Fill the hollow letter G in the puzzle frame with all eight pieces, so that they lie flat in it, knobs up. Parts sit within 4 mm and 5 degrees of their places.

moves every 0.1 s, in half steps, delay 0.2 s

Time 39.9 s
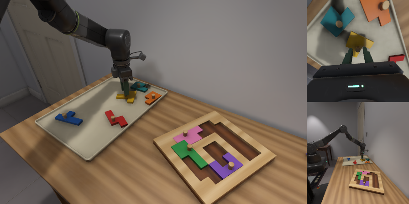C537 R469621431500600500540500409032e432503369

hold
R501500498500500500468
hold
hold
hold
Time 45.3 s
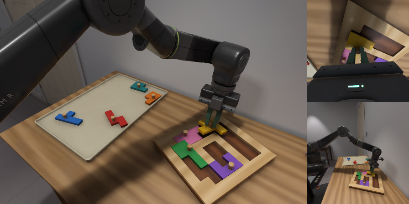C537 R548615372489599492587505451014e481512340

R499508502
R500502504
R501500507
R500500506503500497500
R498504504506500492500
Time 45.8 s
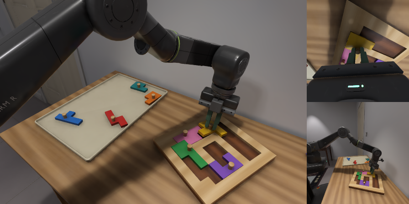C537 R548617373489599492587505451014e482515341

R499508502510500487500
R499510502512500488500
R500510500508500490500
R499508497506500492500
hold
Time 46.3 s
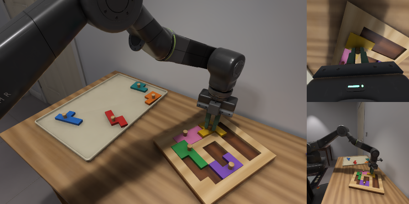C537 R548619373497600498587502452014e480510339

R500502500
hold
hold
R500502500500500500518
hold
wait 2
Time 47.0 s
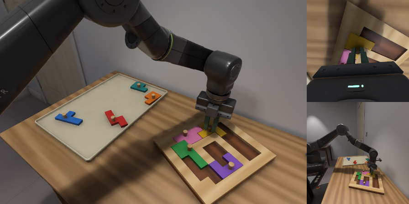C537 R548620372499600499588500452014e480509339

R498496499
hold
hold
hold
R498490499
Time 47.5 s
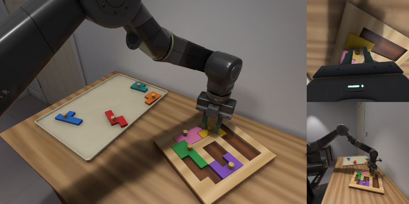C537 R548620373499600499588500452032e480509339

R497478501
R497466501
R494460504
R485468515
R471480533
R448488557
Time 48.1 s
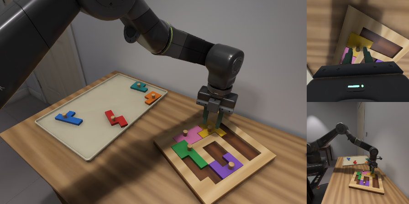C537 R548613374499600500588500452032e477505339

R429494577
R418496587
R414496592
R412496593503500499500
R412498593
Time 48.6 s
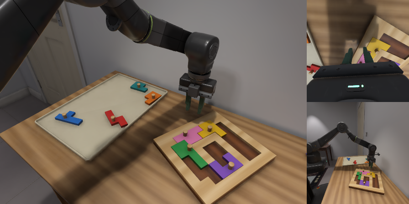C537 R531611393499600499588500452032e466503349

R412498593
R415500595
R417502596
R418504594
R416502593
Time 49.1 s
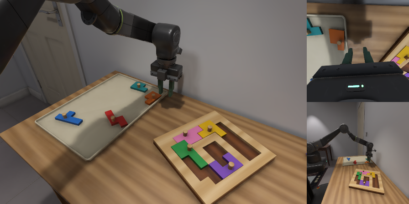C537 R508611419500600500587500452032e451506362

R417502591
R425500582
R439502570
R459506546
R477510523
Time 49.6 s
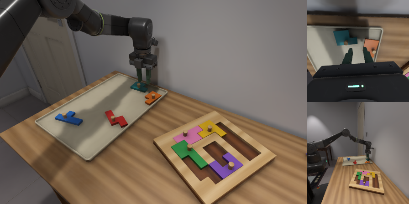C537 R488612442500600500588500452032e441515371

R492506508
R497504501
R498502499
hold
hold
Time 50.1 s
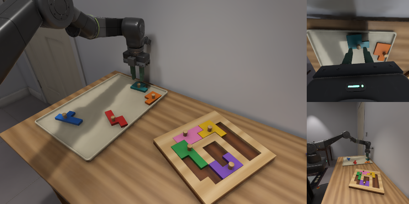C537 R482615449500600500587500452032e437521375

hold
hold
R501498498
R503498497
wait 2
R499498497
hold
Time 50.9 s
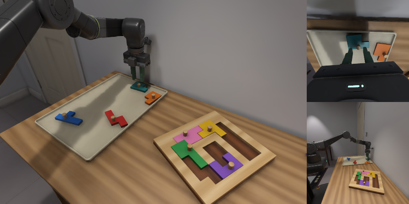C537 R482615449500600500588500452032e438521375

R499500497
R500510496
R500520494
R502526496
R501528498
R499524497
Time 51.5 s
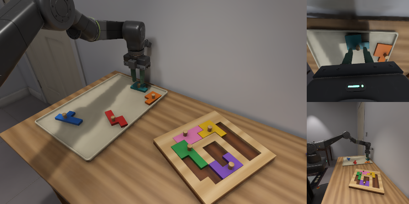C537 R482619448500600500588500452032e438523375

R499514497
R501504498
hold
hold
R498498499500500500468
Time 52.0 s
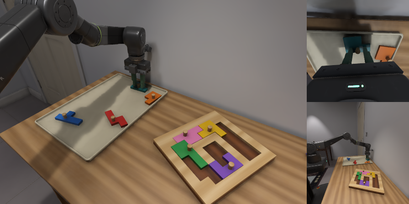C537 R482623448500600500588500452032e438525376

hold
hold
hold
hold
hold
hold
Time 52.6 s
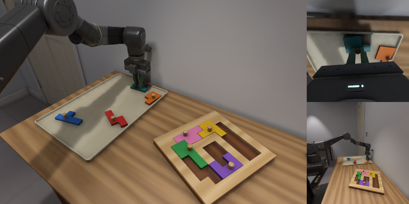C537 R482623448500600500588500452014e438525376

hold
R501490498
R501480498
R501460498
R502444494
R510442480500502500500
R520450463498504499500
R540470434499508497500
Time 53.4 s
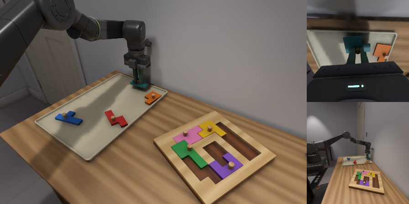C537 R483613448500600500587500452014e438517373

R558486412500514496500
R566496398500516496500
R568498394500516496500
R567498391497516497500
R567498391497516497500
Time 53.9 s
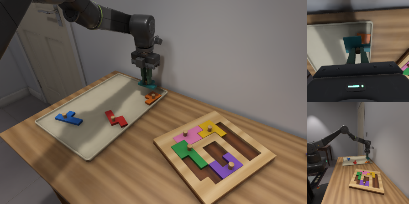C537 R495608429502600500582498443014e444504365

R568500394500516496500
R568500394500516494500
R571496391500516496500
R572494389500516496500
R569498390500516496500
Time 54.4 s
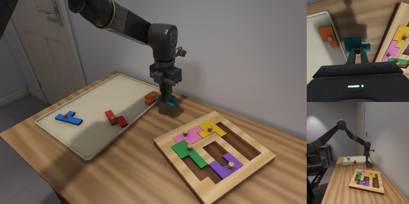C537 R514608400506600499573495431014e455494351

R563502390498516495500
R562502387499516493500
R562502387500516494500
R561500393500514496500
R559498405500514496500
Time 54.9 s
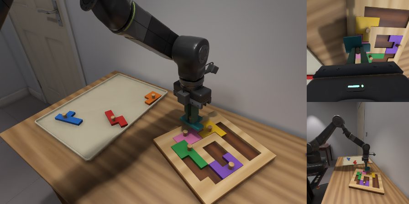C537 R535609366511599497560492420014e468489334

R544500431500510496500
R524504458501506498500
R509514482
R502524496
R498522499
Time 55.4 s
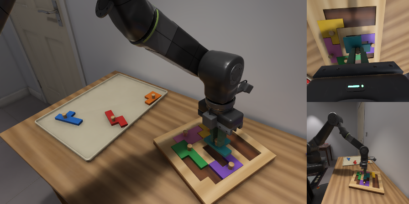C537 R547610347513599497552491415014e475490326

R498514499
hold
R498500499
hold
hold
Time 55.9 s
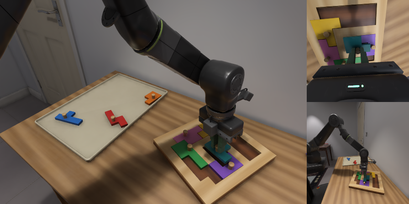C537 R547615347513599497552491415014e477492327

hold
hold
R496498500
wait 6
R497504501501502498500
R497510501502502496500
R497510501
R496506500
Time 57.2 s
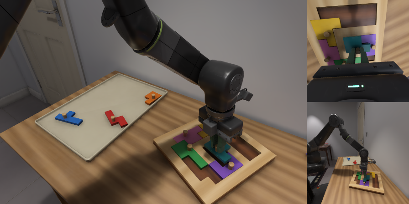C537 R547616347513599497551491414014e477493327

R491502501
R488500502
R493500501500500504500
R497504501502500510500
R499508502505500513500
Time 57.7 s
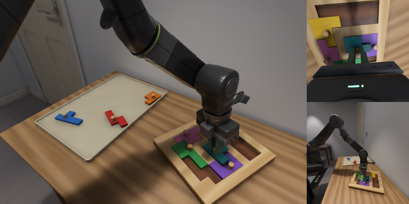C537 R546617347514599497551490414014e476493328

R500508500505500515500
R500508500504500512500
R500508500503500508500
R500504500
hold
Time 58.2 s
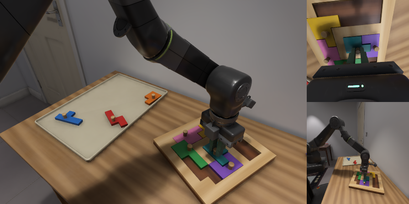C537 R547620347503600500552499414014e481497326

hold
R498500499500500500518
hold
hold
hold
hold
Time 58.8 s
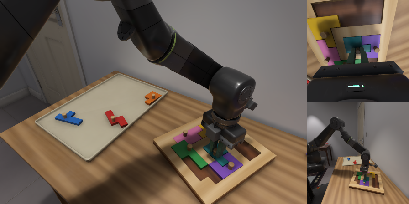C537 R547620347501600501552500414014e481498326

hold
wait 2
R498490499
R497482501
R497468501
R493460501
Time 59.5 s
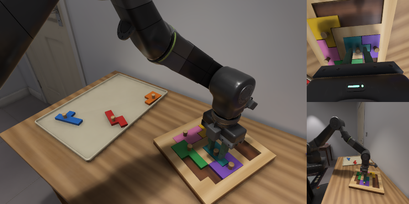C537 R547618347501600500552500414032e481497326

R482466506
R466480514500498500500
R438490530500496500500
R413496544500494500500
R396498552500492500500
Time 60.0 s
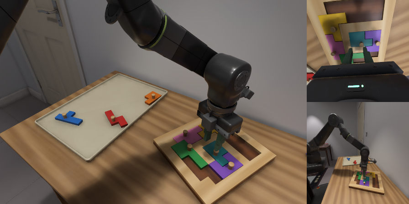C537 R539612351501600501553500415032e474490327

R391498554499492502500
R388498556499492502500
R388498556500492500500
R389498554500492500500
R390498552499492502500
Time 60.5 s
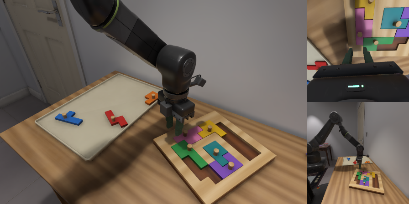C537 R510612366501600500559499419032e458481336

R390498552501492503500
R387500553502492501500
R388498551500492500500
R391498550499492502500
R402500544501492503500
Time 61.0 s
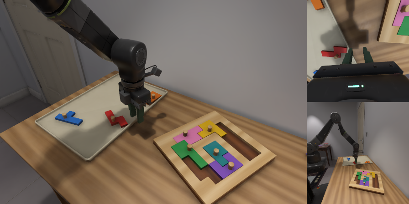C537 R479612381501600500565499424032e439477345

R417504537501494503500
R445508523
R474510511500498500500
R492508503
R498506499
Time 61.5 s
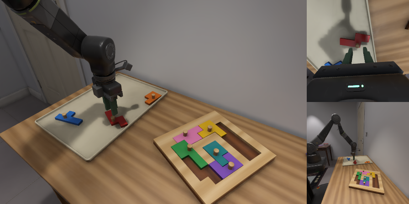C537 R461613390500600500569499427032e428477350

R501502498
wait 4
R501498498
hold
R501500498
R501500498
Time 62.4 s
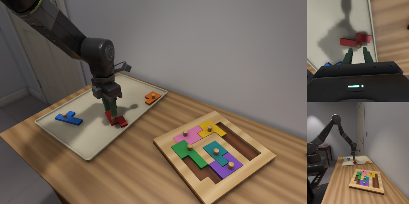C537 R461614390500600500569500427032e429478350

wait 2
R501512498
R503524497
R505532498
R503532499
R501526498
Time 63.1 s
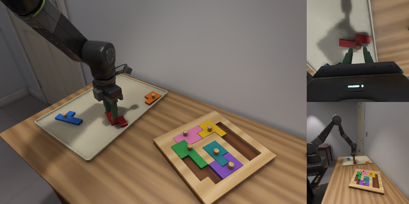C537 R461617390500600500569500427032e430480352

R499516497
R500506500
hold
hold
R499498497500500500468
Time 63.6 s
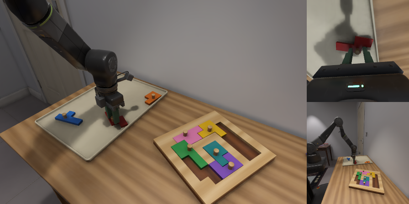C537 R462623390500600500569500427032e431484355

hold
hold
hold
hold
hold
hold
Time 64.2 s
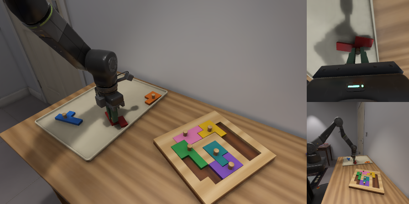C537 R462623390500600500569500427014e431484355

hold
R499490497
R499478497
R498460499
R501444498
R514444486
R531454472
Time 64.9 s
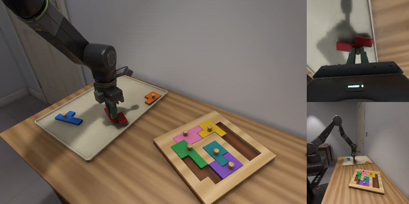C537 R462615390500600500569500427014e429478351

R559474451499498502500
R581492434
R593500422497500501500
R596500419
R597500417498498499500
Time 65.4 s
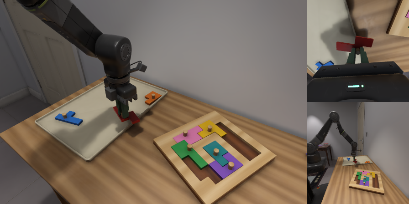C537 R479609375499600499569500428014e440474341

R595500418
R595498418498498499500
R595498416497498501500
R597496417497498501500
R595496416
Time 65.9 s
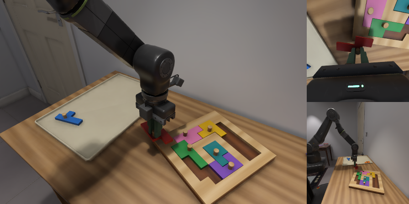C537 R506609353498600498571500429014e457476330

R590498418496498498500
R583498424
R563502442
R541506463
R518518482
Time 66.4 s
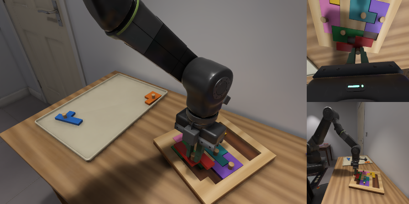C537 R530609332498600496572499430014e472481319

R505530493
R498526499500500500500
R497516501
R497506501
hold
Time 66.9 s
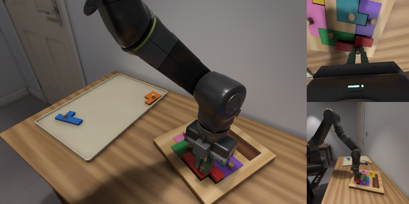C537 R533616330498600496572499430014e476486319

R498498499
hold
hold
hold
R496498500
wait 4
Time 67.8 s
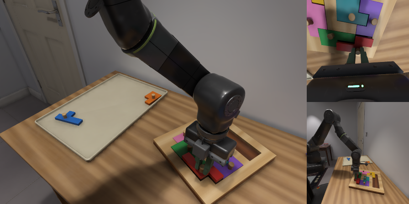C537 R532616330498600496572499430014e476486319

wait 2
R497502497
R498508495
R499508497501500498500
hold
R500500506
R501500509
R500502506
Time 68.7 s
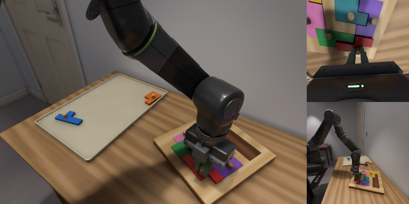C537 R532617330498600496572499430014e477487319

R497502501503500497500
R498506499506500496500
R498510499505500498500
R499510497503500497500
R501510498
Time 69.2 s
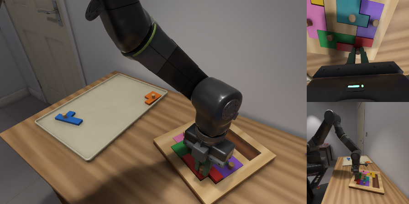C537 R532619331500600499571499430014e477487319

hold
hold
R502504501501500498518
hold
hold
hold
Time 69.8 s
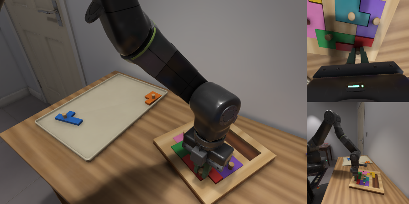C537 R532620330501600500571499430014e477487319

hold
hold
hold
hold
R498490499
